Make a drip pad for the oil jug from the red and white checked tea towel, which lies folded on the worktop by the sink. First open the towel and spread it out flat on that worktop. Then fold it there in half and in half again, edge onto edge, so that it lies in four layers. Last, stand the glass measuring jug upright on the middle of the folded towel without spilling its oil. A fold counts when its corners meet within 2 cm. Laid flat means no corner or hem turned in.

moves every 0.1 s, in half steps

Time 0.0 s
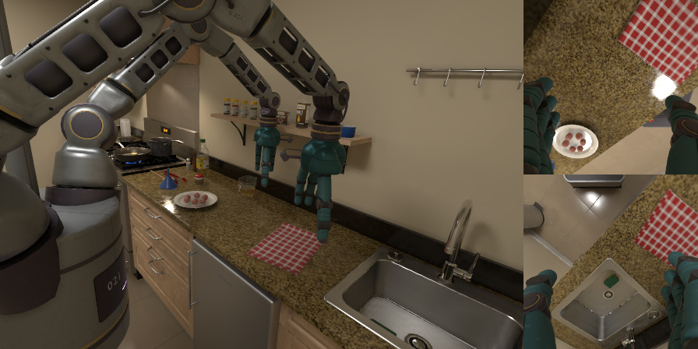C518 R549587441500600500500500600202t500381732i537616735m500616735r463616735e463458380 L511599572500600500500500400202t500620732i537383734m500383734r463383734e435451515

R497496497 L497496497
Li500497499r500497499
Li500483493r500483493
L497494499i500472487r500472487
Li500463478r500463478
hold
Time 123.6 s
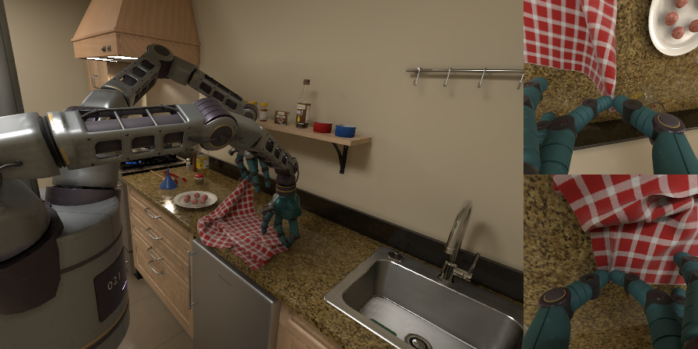C518 R539656515509599506449500586000t500483732i537625732m500509736r463635729e469523429 L488612599500597525430482569000t500518731i537375732m500492734r463376732e389479559

hold
hold
hold
hold
hold
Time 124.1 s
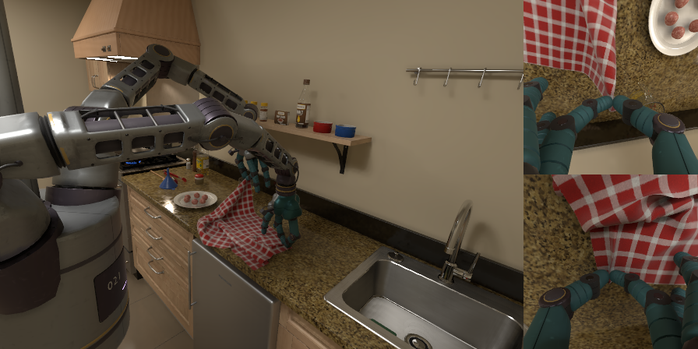C518 R539656515509599506449500586000t500483732i537625732m500509736r463635729e469523429 L488612599500597525430482569000t500518731i537375732m500492734r463376732e389479559

hold
hold
hold
hold
hold
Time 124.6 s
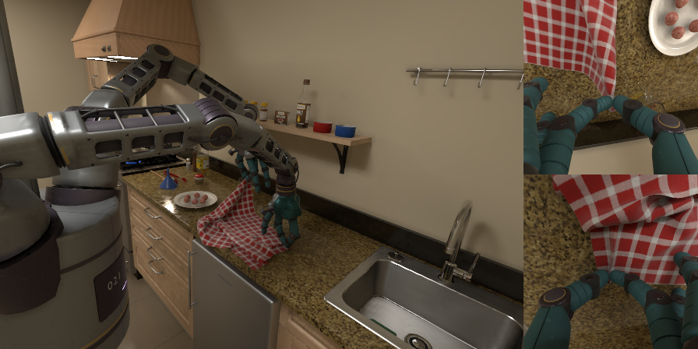C518 R539656515509599506449500586000t500483732i537625732m500509736r463635729e469523429 L488612599500597525430482569000t500518731i537375732m500492734r463376732e389479559

hold
hold
hold
hold
hold
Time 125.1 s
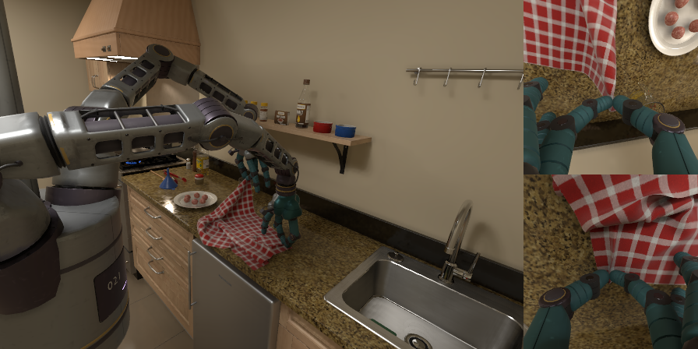C518 R539656515509599506449500586000t500483732i537625732m500509736r463635729e469523429 L488612599500597525430482569000t500518731i537375732m500492734r463376732e389479559

hold
hold
hold
hold
hold
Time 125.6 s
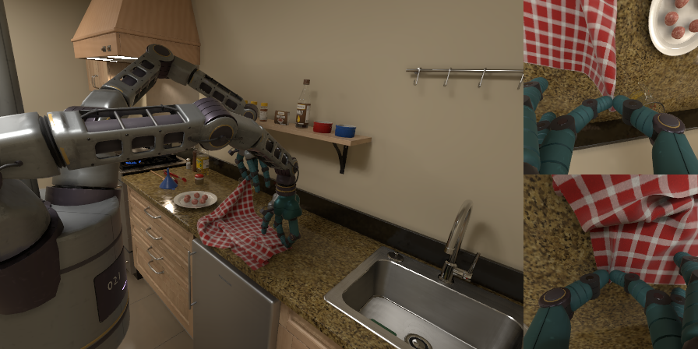C518 R539656515509599506449500586000t500483732i537625732m500509736r463635729e469523429 L488612599500597525430482569000t500518731i537375732m500492734r463376732e389479559

hold
hold
hold
hold
hold
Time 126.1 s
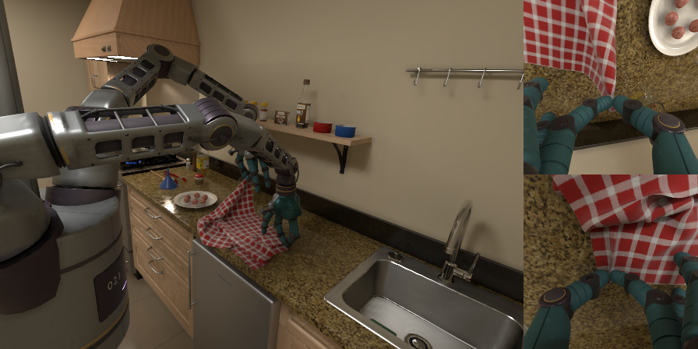C518 R539656515509599506449500586000t500483732i537625732m500509736r463635729e469523429 L488612599500597525430482569000t500518731i537375732m500492734r463376732e389479559

hold
hold
hold
hold
hold
